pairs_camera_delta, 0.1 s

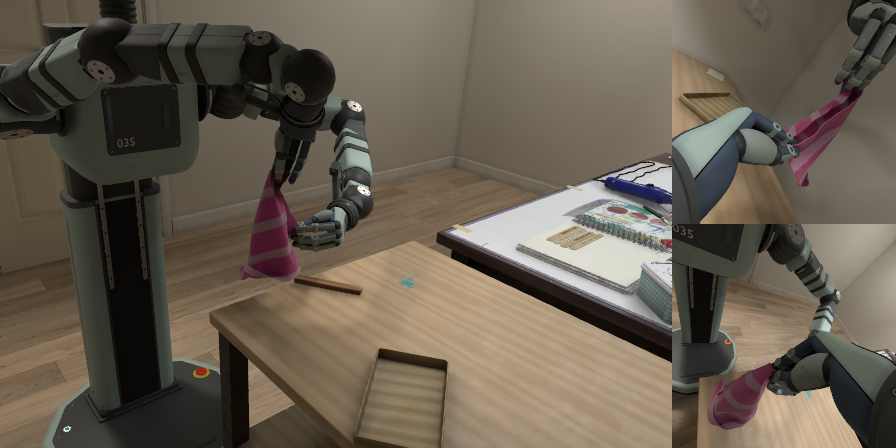R -91 -80 864, -31 86 40, 12 -38 92, 0, tips 10 33 105, 20 40 105, 4 43 107, -10 38 103. L -68 13 950, -88 17 -43, -47 -38 80, 0, tips 12 -34 105, 18 -42 105, 3 -37 105, -11 -38 102. Camera 544, 5 -92 -39

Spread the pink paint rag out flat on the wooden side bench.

R: position x=+0 y=+0 z=+0 thumb thumb_x=+4 thumb_y=+23 thumb_z=-10 index index_x=-4 index_y=-11 index_z=-5 middle middle_x=+0 middle_y=-9 middle_z=-5 ring ring_x=+0 ring_y=+0 ring_z=+0 | L: thumb thumb_x=+3 thumb_y=-23 thumb_z=-11 index index_x=-2 index_y=+15 index_z=-7 middle middle_x=+2 middle_y=+5 middle_z=-3 ring ring_x=+0 ring_y=+0 ring_z=+0
